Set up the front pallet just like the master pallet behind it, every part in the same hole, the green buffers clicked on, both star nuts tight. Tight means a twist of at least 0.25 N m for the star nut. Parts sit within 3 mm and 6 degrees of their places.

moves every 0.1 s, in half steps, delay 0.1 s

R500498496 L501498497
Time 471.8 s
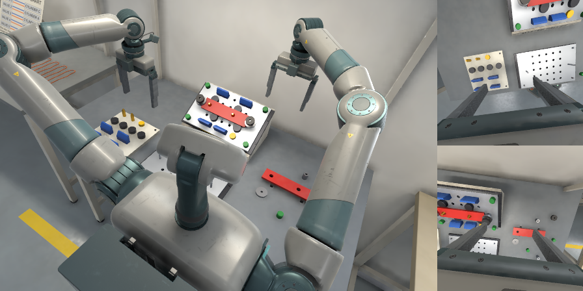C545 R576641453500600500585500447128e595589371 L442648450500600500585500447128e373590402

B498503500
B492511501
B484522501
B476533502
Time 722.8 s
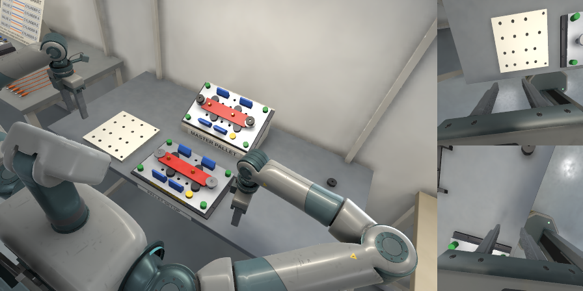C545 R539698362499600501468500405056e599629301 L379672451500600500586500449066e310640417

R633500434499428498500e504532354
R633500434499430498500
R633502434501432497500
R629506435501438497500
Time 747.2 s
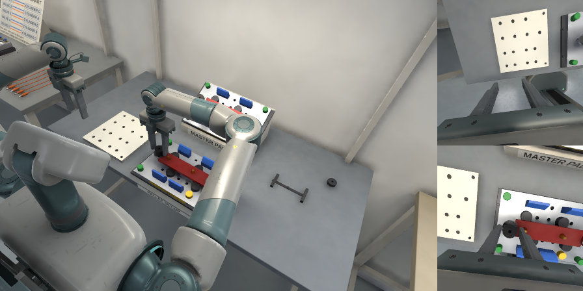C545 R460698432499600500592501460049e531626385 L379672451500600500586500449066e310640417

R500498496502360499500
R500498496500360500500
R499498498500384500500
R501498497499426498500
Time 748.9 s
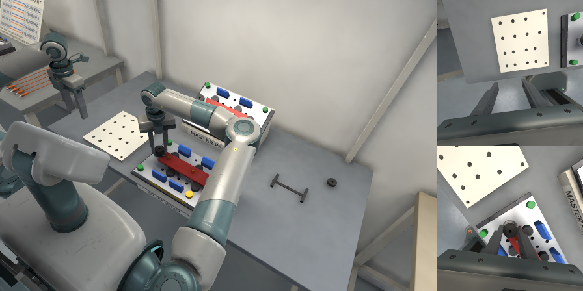C545 R459698432500600500599500514038e531628386 L379672451500600500586500449066e310640417

R501498497500640500500
R501498497500640500500
R501498497500640500500
R501498497500640500500e494474496
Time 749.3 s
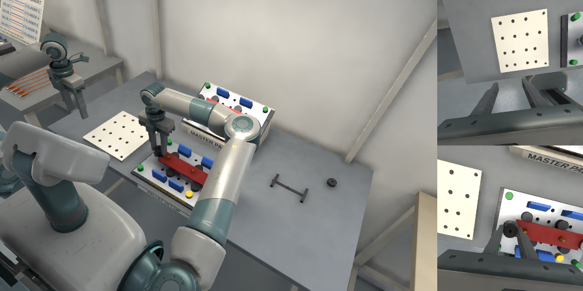C545 R459698432500600500580500440038e530625385 L379672451500600500586500449066e310640417

R503498497501640502500
R503498497500640500500
R503498497500640500500
R503498497500640500500
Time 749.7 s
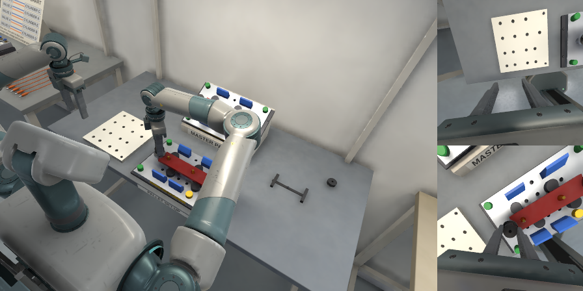C545 R459698432500600500514500401038e530620384 L379672451500600500586500449066e310640417

R503498497500640500500
R503498497500640500500
R503498497500640500500e483468496
R503498497500640500500
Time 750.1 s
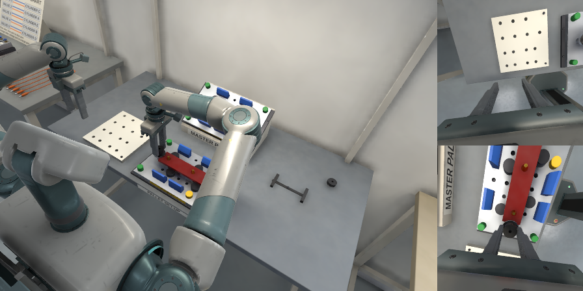C545 R459698432499600500439500420038e529615384 L379672451500600500586500449066e310640417

R502498495500640500500
R502498495498640501500
R502498495498640501500e477462493
R502498495498640501500
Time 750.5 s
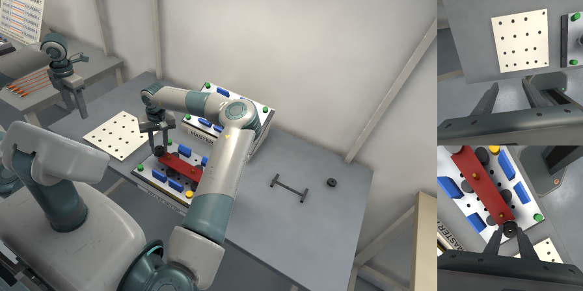C545 R459698432500600501403500477038e527611383 L379672451500600500586500449066e310640417

R502498495500640500500
R502498495500640500500
R500498496500640500500
R500498496500640500500
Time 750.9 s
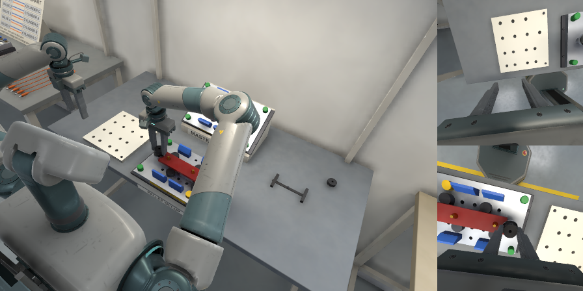C545 R459698432499600500421500561037e522602380 L379672451500600500586500449066e310640417

R500498496500640500500
R500498496500640500500
R500498496500634500500
R500498496500598500500
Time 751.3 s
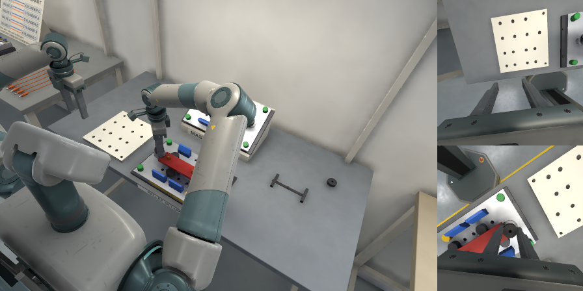C545 R459698432499600500478499598037e518597379 L380672451500600500586500449066e310640417

hold
hold
hold
hold
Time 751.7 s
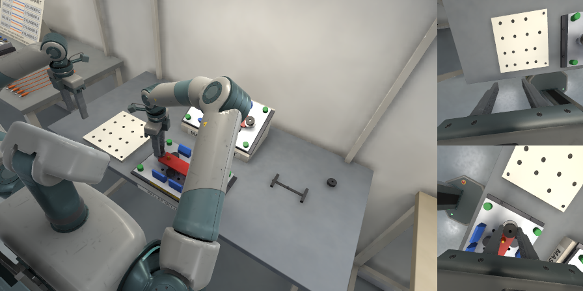C545 R459698432499600501520500598037e514593377 L379672451500600500586500449066e310640417

hold
R501498497500500500511
hold
hold
R501498497
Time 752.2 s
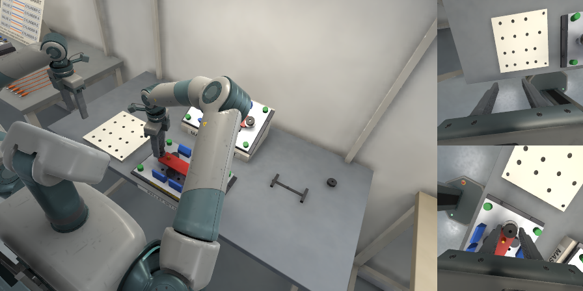C545 R459698432500600501520499598048e514593377 L379672451500600500586500449066e310640417

R501498497500476500500
R501498497500434500500
R501498497500394500500
R501498497500372500500
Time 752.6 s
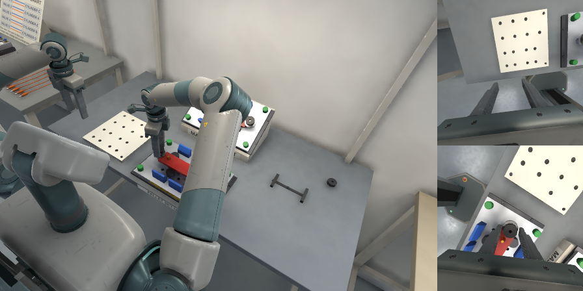C545 R459698432500600501509500600048e515594378 L379672451500600500586500449066e310640417

R501498497500364500500
R501498497500362500500
R501498497502360499500
R501500497502360499500e521542513
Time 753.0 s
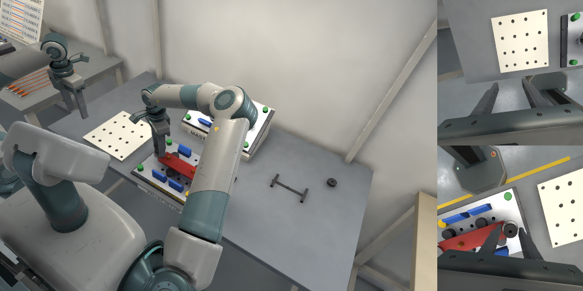C545 R460698432499600500432500573048e523603381 L379672451500600500586500449066e310640417

R501500497502360499500
R501498497500360500500
R498498496500360500500
R501498497500360500500
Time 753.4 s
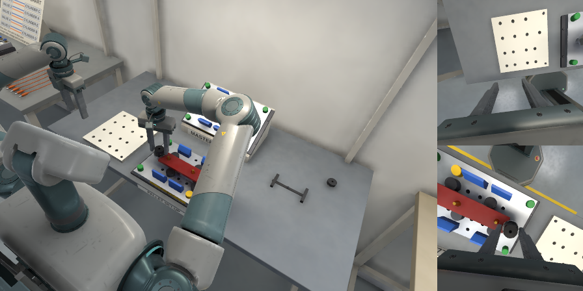C545 R460698432500600500400500503048e526610382 L379672451500600500586500449066e310640417

R501498497500360500500
R501498497500358500500
R501498497500358500500
R501500497502360499500e508532508
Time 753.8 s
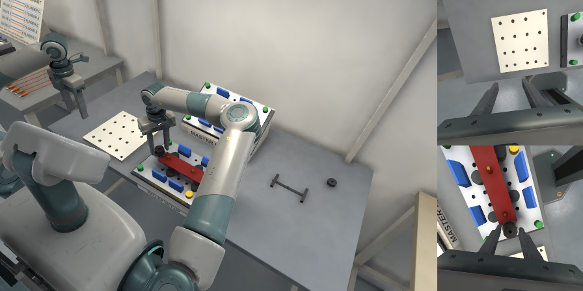C545 R460698432500600500428500431048e529616384 L379672451500600500586500449066e310640417

R501498497500360500500
R501498497500360500500
R500498496500360500500
R501498497501360502500
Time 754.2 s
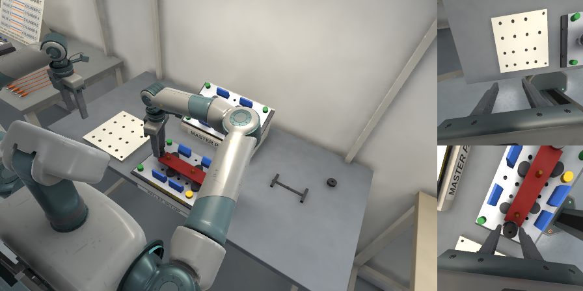C545 R460698432500600500498500400048e530621385 L379672451500600500586500449066e310639417

R500498496500360500500
R501498497500360500500e500522504
R498498496500360500500
R499498498502360499500
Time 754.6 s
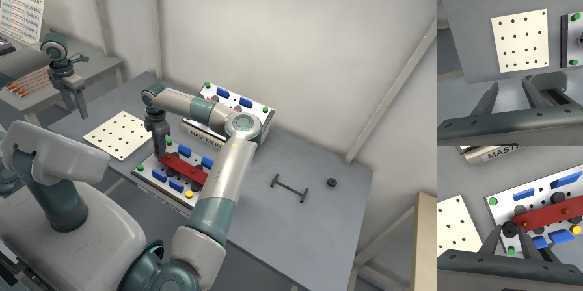C545 R460698432500600500570500428048e531625385 L379672451500600500586500449066e310640417

R499498498502360499500
R501498497502360499500
R501500497500358500500
R501498497500358500500
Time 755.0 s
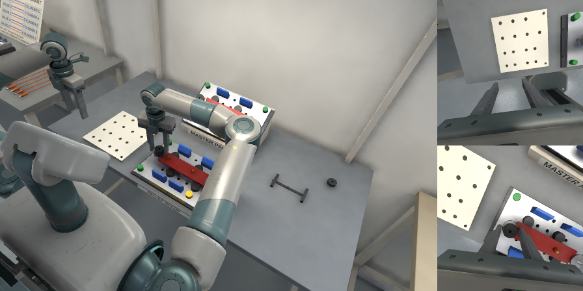C545 R459698432500600500599500489048e531628386 L379672451500600500586500449066e310640417

R501498497500382500500
R501498497500426500500
R501498497
hold
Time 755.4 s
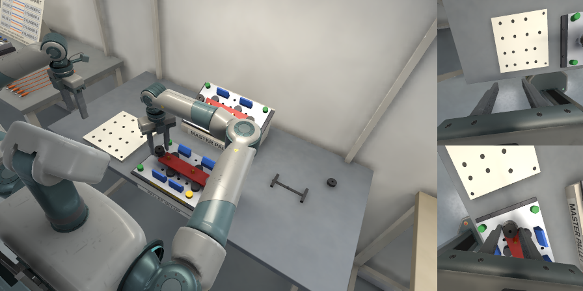C545 R459698432499600500583501556048e532631386 L379672451500600500586500449066e310640417

R501498497502498499460
R501498497502500499460
R501498497500500500460
R501498497500500500490
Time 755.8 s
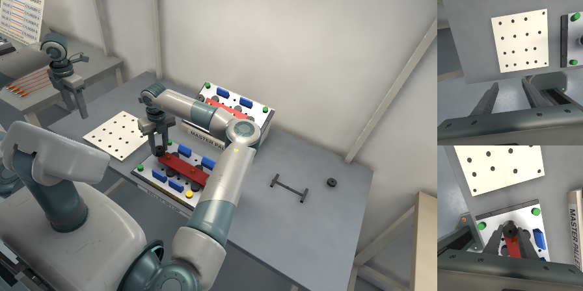C545 R459698432499600500581501558038e532631386 L379672451500600500586500449066e310640417

R501498497500500500490
R501498497500500500490
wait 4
R501498497500544500500
R501498497500588500500
R501498497500624500500e497478497
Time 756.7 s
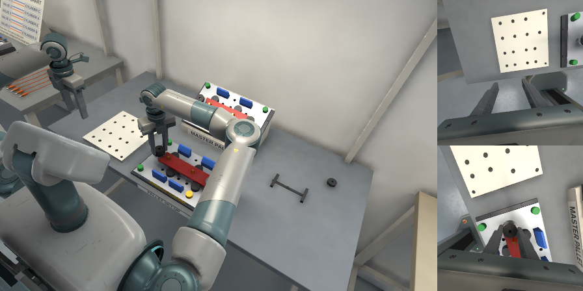C545 R459698432499600500587500549038e532631386 L379672451500600500586500449066e310640417

R501498497500636500500
R501498497500638500500
R501498497500640500500
R501498497500640500500
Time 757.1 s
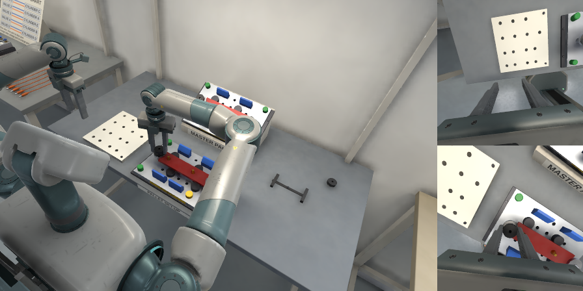C545 R459698432500600500595500467038e531626385 L379672451500600500586500449066e310640417

R501498497500640500500
R501498497500640500500
R501498497498640501500
R503498497498642501500e492474497
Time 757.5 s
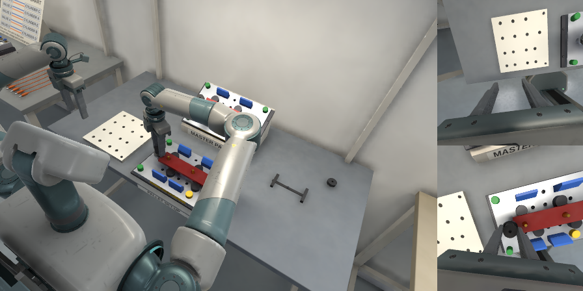C545 R459698432500600500543500410038e530623385 L379672451500600500586500449066e310640417

R503498497498642501500
R503498497500642500500
R503498497500640500500
R503498497498640501500
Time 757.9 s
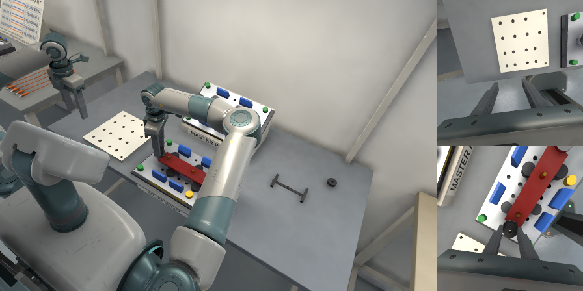C545 R459698432500600500466500406038e529618384 L379672451500600500586500449066e310639417

R503498497498640501500
R503498497498640501500
R503498497498640501500e482466495
R502498495498642501500
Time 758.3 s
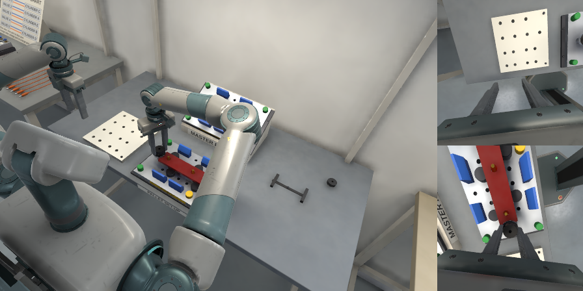C545 R459698432500600500409500458038e528613383 L379672451500600500586500449066e310639417

R502498495500642500500
R500498496500640500500
R500498496500640500500
R500498496500640500500
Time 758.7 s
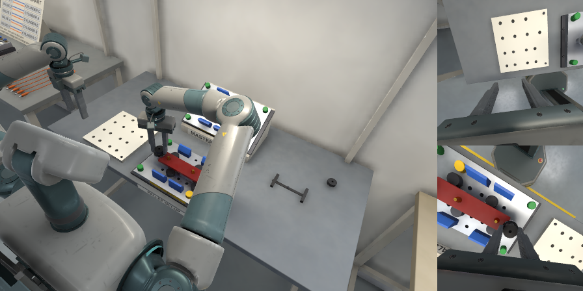C545 R459698432500600500406500535038e524607382 L379672451500600500586500449066e310639417

R500498496500640500500
R500498496500640500500
R500498496500640500500e465458489
R500498496501642502500
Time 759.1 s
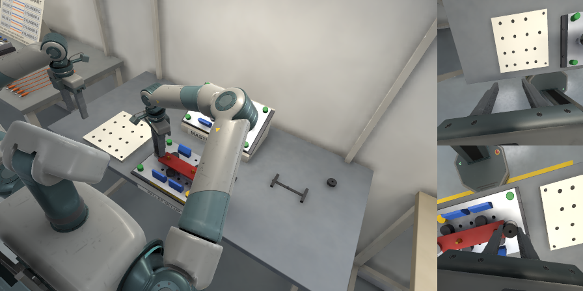C545 R459698432500600500459500591038e520600380 L380672451500600500586500449066e310639417

R500498496500634500500
R501498497500598500500
hold
hold
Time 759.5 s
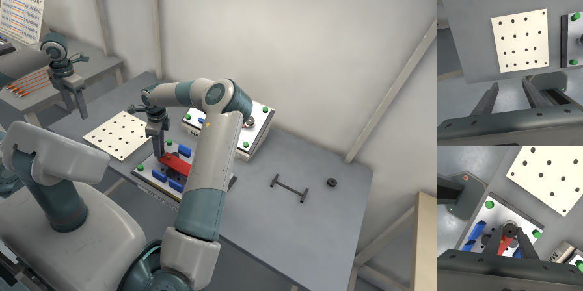C545 R459698432500600500515500599038e516595378 L379672451500600500586500449066e310640417

hold
hold
hold
R501498497500500500511
hold
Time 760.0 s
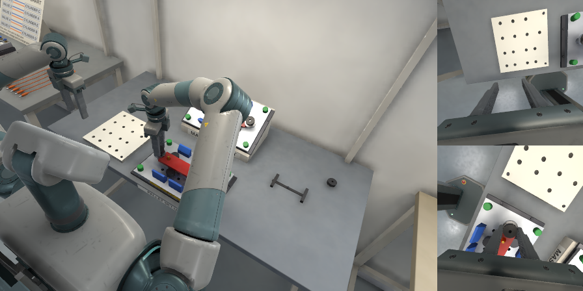C545 R459698432500600500520500598038e515594378 L379672451500600500586500449066e310640417

hold
hold
R500498496500476500500
R500498496500436500500
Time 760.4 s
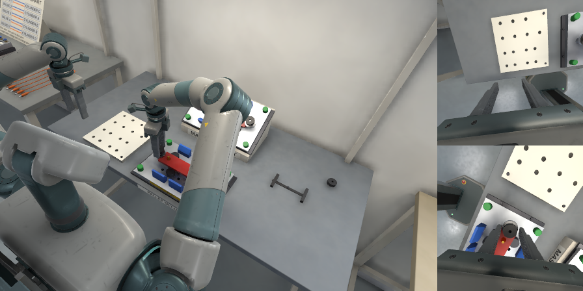C545 R459698432500600500518500598049e515594378 L379672451500600500586500449066e310640417

R501498497500396500500
R501498497500372500500
R501498497500362500500
R501498497503360501500
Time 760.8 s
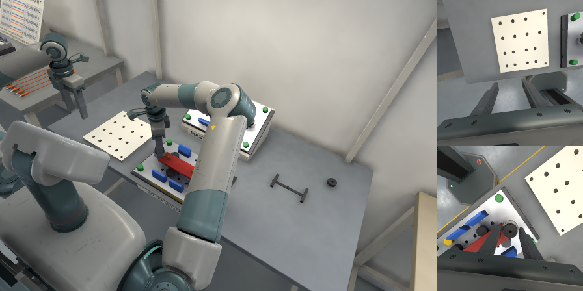C545 R459698432500600499456500590049e520601380 L380672451500600500586500449066e310640417

R501498497503360501500
R501498497502360499500
R501500497500360500500
R501498497500360500500e514540511
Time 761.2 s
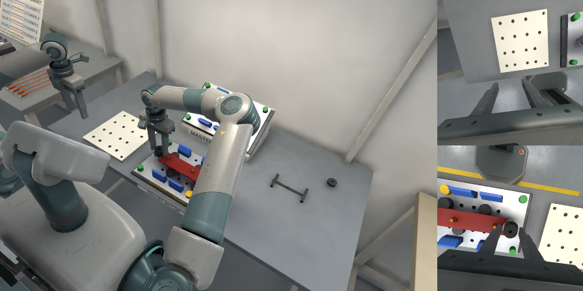C545 R459698432500600500405500532049e525608382 L379672451500600500586500449066e310640417

R501500497500362500500
R501498497500360500500
R499498498500360500500
R501498497500360500500
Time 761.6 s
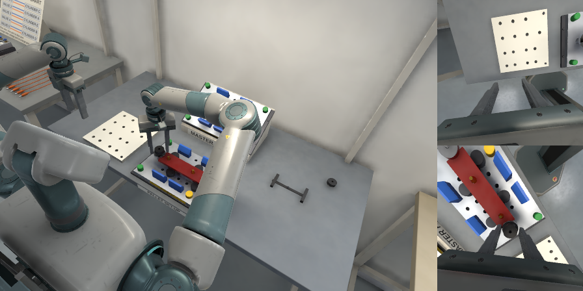C545 R460698432500600500411500455049e528614383 L379672451500600500586500449066e310639417

R501498497500360500500
R501500497503360501500
R501498497503360501500
R500498496500360500500
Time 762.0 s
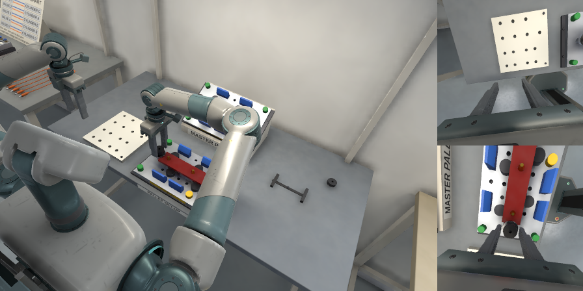C545 R459698432499600500469500405049e530620384 L379672451500600500586500449066e310640417

R501498497500360500500e501526506
R498498496500360500500
R501498497502360499500
R501498497502360499500
